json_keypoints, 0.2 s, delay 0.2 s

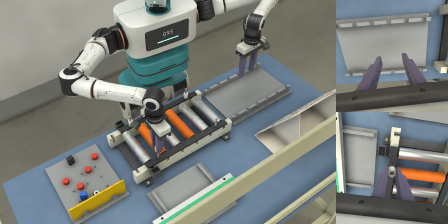R 499 -245 149, 0 0 -100, -100 -8 0, 19. L 331 296 159, 0 0 -100, 16 -99 0, 52. Base. Camera 1257 -589 1248, -60 31 -74, 48 88 -2
{"right": {"points": [499.2, -244.8, 268.8, 518.4, -243.2, 148.8, 479.8, -246.2, 148.8]}, "left": {"points": [330.7, 295.6, 278.7, 336.4, 260.1, 158.7, 324.8, 331.1, 158.7]}, "base": [0.0, 0.0, 0.000]}

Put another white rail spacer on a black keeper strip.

{"right": {"points": [499.3, -244.5, 228.4, 514.4, -243.3, 108.4, 484.6, -245.6, 108.4]}, "left": {"points": [330.8, 295.6, 278.7, 336.4, 260.4, 158.7, 324.8, 330.9, 158.7]}, "base": [-0.1, 0.0, 0.000]}
